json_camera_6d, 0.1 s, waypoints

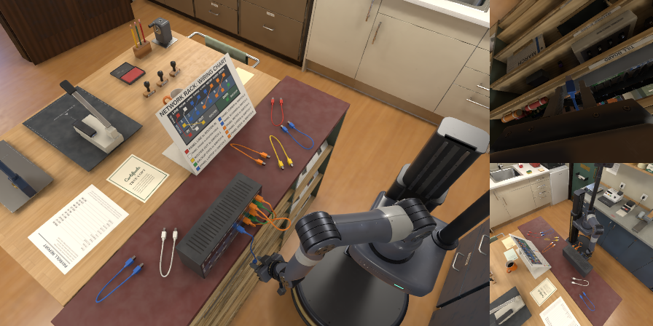R 46 398 1343, -52 6 85, -72 50 -48, 32. Base. Camera 2005, 0 -58 -82
{"arm": {"position": [0.046, 0.398, 1.343], "rotation": [0.451, 0.865, 0.218, -0.724, 0.498, -0.476], "gripper": 0.032}, "base": [0.000, 0.000, 0.000]}

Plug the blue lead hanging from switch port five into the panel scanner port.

{"arm": {"position": [0.043, 0.399, 1.348], "rotation": [0.452, 0.865, 0.218, -0.724, 0.499, -0.477], "gripper": 0.032}, "base": [0.000, 0.000, 0.000]}
